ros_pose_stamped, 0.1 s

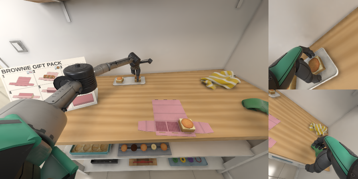R 530 -306 211, -1 0 -100, 95 32 -1, 69, tips 15 5 124, 21 88 126, 4 88 125, -12 89 122, -27 88 110. L 732 347 36, 0 1 -100, -90 -43 -1, 71, tips 15 -4 124, 24 -89 125, 7 -89 125, -10 -40 66, -21 -39 59. Base. Head 28 30. Camera 143 43 414, 69 41 -60, 46 -88 -7
right_pose: {position: {x: 0.5297, y: -0.3056, z: 0.2113}, orientation: {x: -0.583, y: -0.812, z: 0.004, w: 0.004}}
right_gripper: {position: 0.0686}
right_thumb: {thumb_x: 0.0147, thumb_y: 0.0048, thumb_z: 0.1241}
right_index: {index_x: 0.0208, index_y: 0.0884, index_z: 0.1257}
right_middle: {middle_x: 0.0040, middle_y: 0.0884, middle_z: 0.1254}
right_ring: {ring_x: -0.0124, ring_y: 0.0891, ring_z: 0.1218}
right_little: {little_x: -0.0272, little_y: 0.0876, little_z: 0.1096}
left_pose: {position: {x: 0.7321, y: 0.3468, z: 0.0359}, orientation: {x: -0.846, y: 0.534, z: 0.003, w: 0.005}}
left_gripper: {position: 0.0707}
left_thumb: {thumb_x: 0.0150, thumb_y: -0.0036, thumb_z: 0.1244}
left_index: {index_x: 0.0238, index_y: -0.0892, index_z: 0.1252}
left_middle: {middle_x: 0.0067, middle_y: -0.0894, middle_z: 0.1248}
left_ring: {ring_x: -0.0096, ring_y: -0.0399, ring_z: 0.0660}
left_little: {little_x: -0.0214, little_y: -0.0393, little_z: 0.0593}
base: {forward: 0.0000, left: 0.0000, turn_left: 0.000}
head: {pan: 0.488, tilt: 0.524}

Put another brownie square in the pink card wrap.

right_pose: {position: {x: 0.5295, y: -0.3061, z: 0.2111}, orientation: {x: -0.583, y: -0.812, z: 0.004, w: 0.004}}
right_gripper: {position: 0.0691}
right_index: {index_x: 0.0207, index_y: 0.0886, index_z: 0.1257}
right_middle: {middle_x: 0.0040, middle_y: 0.0886, middle_z: 0.1255}
right_ring: {ring_x: -0.0124, ring_y: 0.0893, ring_z: 0.1218}
right_little: {little_x: -0.0280, little_y: 0.0910, little_z: 0.1082}
left_pose: {position: {x: 0.7325, y: 0.3463, z: 0.0317}, orientation: {x: -0.846, y: 0.534, z: 0.002, w: 0.006}}
left_gripper: {position: 0.0709}
left_thumb: {thumb_x: 0.0152, thumb_y: -0.0034, thumb_z: 0.1244}
left_index: {index_x: 0.0238, index_y: -0.0894, index_z: 0.1252}
left_middle: {middle_x: 0.0066, middle_y: -0.0896, middle_z: 0.1248}
left_ring: {ring_x: -0.0096, ring_y: -0.0402, ring_z: 0.0658}
left_little: {little_x: -0.0207, little_y: -0.0393, little_z: 0.0588}
base: {forward: 0.0001, left: 0.0000, turn_left: 0.000}
head: {pan: 0.486, tilt: 0.524}
